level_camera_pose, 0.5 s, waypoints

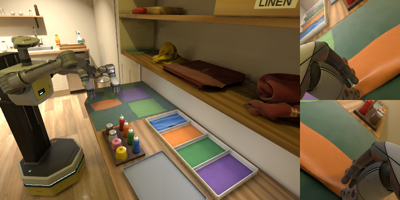R -481 638 1248, 0 100 0, 56 0 -83, 6, tips 17 39 134, 25 62 135, 7 62 136, -11 43 72. L -308 641 1353, 0 100 0, -56 0 83, 6, tips 17 -40 134, 25 -62 135, 6 -62 136, -11 -44 71. Base. Camera 699, 1 46 89, 100 -2 0
R380659562500600500556500417006t500500500i500500500m500500500r500500500 L423660588500600500444500583006t500500500i500500500m500500500r500500500 B500500500

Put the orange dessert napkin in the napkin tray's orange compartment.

R380661562500600499556499417015t499494500i500505500m500506499 L423662589500600499444501583014t499506500i500495500m501495500
